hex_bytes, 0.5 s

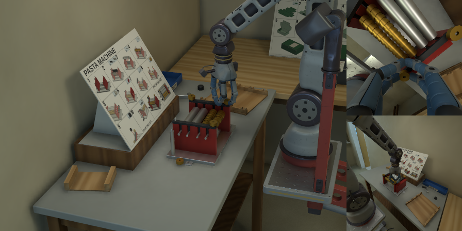R 136 839 1699, -1 100 0, -44 0 90, 0, tips 18 -3 145, 18 7 146, -18 17 146, -18 -16 146. Base. Camera 976, -2 46 89, 100 5 0

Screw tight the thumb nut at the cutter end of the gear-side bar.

7F28508007FF805C17FFF800800800800800800800800800800800800800800800
